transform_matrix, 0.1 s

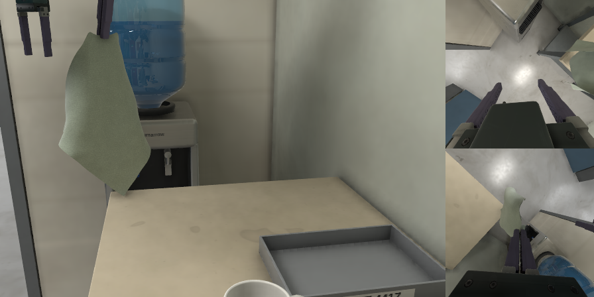R 213 -91 380, 0 26 -97, 9 96 26, 2. L 226 190 327, 0 0 -100, 0 -100 0, 80. Camera -412 -857 409, 78 55 -30, 58 -81 0
right matrix: -0.996 0.087 -0.001 0.213 0.084 0.962 0.259 -0.091 0.023 0.257 -0.966 0.380; gripper: 0.002
left matrix: 1.000 0.000 0.000 0.226 0.000 -1.000 0.000 0.190 0.000 0.000 -1.000 0.327; gripper: 0.080

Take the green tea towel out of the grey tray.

right matrix: -0.996 0.088 -0.001 0.214 0.085 0.962 0.259 -0.095 0.024 0.258 -0.966 0.380; gripper: 0.000
